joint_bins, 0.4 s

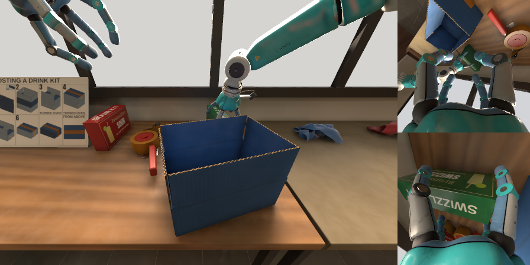R joints 85 44 -106 74 -96 47 105, 610 -255 120, 34 -3 -94, -60 76 -24, 126, tips 0 -73 123, 72 0 123, 0 73 123, -72 0 123. L joints 115 52 -111 93 -27 46 120, 479 71 352, -3 -57 -82, 4 82 -57, 55, tips 0 34 123, 34 0 123, 0 -34 123, -34 0 123. Torso joints 525. Base. Head -16 30. Camera 163 -25 344, 83 -24 -50, -27 -96 0

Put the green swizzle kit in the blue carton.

123 125 128 123 126 125 128 254 128 128 128 128 128 128 128 128 128 128 128 128 128 128 128 128 128 128 128 111 128 128 128 128 128 128 128 128 128 128 128 128 128 128 128 128 128 128
